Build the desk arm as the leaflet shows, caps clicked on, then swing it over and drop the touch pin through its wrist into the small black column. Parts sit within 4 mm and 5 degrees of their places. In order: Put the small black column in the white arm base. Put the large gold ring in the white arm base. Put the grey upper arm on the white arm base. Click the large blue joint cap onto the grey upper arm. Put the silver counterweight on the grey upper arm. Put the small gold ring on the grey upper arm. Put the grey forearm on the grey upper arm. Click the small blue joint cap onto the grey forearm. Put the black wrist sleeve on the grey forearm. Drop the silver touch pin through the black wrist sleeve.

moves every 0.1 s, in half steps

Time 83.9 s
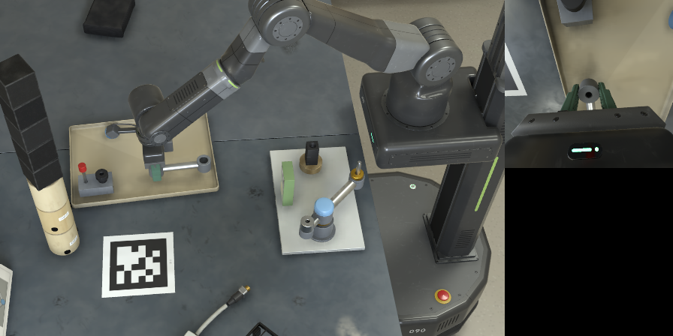C552 R443893552500600500485500599036e513771560

R555406494
R575414492500498500500
R574438492500486500500
R561460493500472500500
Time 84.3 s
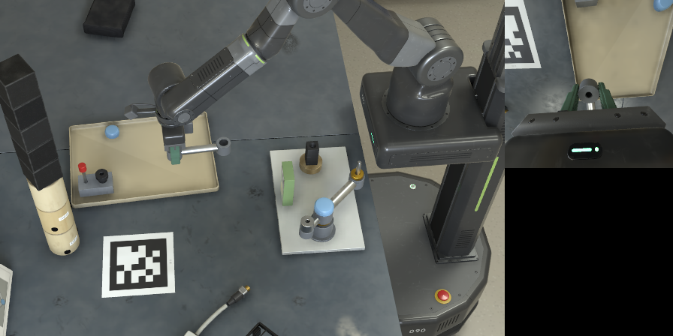C552 R457874550499600500481500598036e527754562

R553474493500464498500
R553478493500460498500
R559478493500458498500
R568478490500458500500
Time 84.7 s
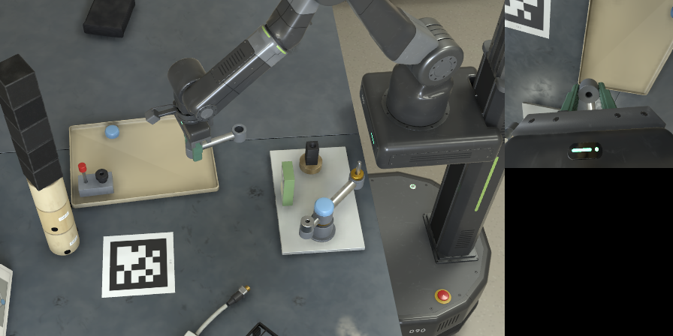C552 R468869549500600500454500589036e535747562

R580478491500458500500
R590478489500458500500
R597478489500458500500
R599478487500458500500
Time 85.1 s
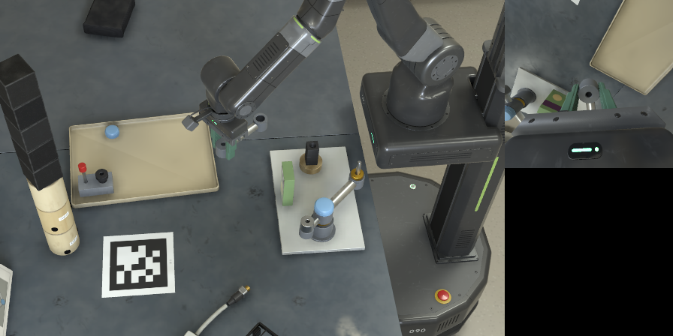C552 R487865546499600500429499570036e548738562

R601478488500458498500
R601478488500458498500
R601478488498458498500
R601478488498458498500
